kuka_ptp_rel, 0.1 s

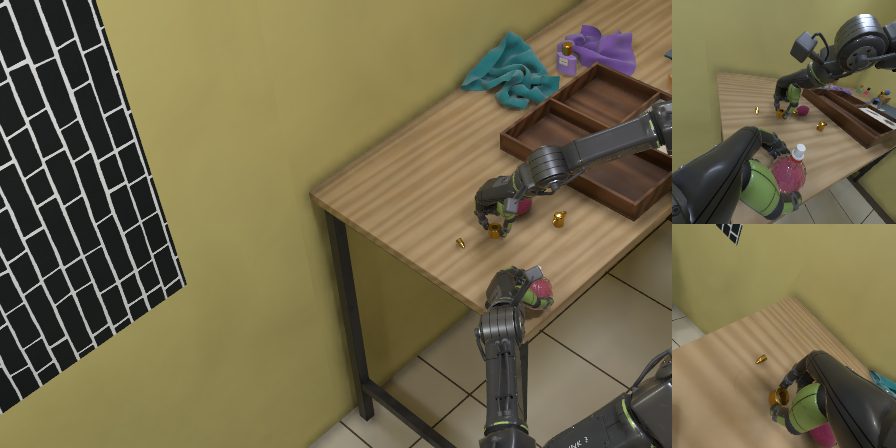R joints 89 15 -109 66 -115 46 -123, 648 -46 28, 0 0 -100, 98 18 0, 11, tips 16 29 124, 15 65 126, 7 45 62, -10 43 56, -22 42 50. L joints 33 40 -49 105 64 -37 49, 478 34 35, -13 -78 -62, -99 17 0, 49, tips 15 -14 124, 24 -77 125, 6 -80 126, -10 -43 56, -22 -42 51. Torso joints 388. Base. Camera -341 1044 1484, 59 -42 -69, -66 -74 -12

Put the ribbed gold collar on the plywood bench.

R: PTP_REL {A1 -0.06, A2 -0.02, A3 -0.02, A4 -0.05, A5 -0.05, A6 -0.05, A7 0.02}
R: GRIP(0.0)
L: GRIP(34.4)
L: SET_thumb({thumb_x 1.0, thumb_y -0.1, thumb_z -0.1})
L: SET_index({index_x 0.2, index_y -1.0, index_z 0.1})
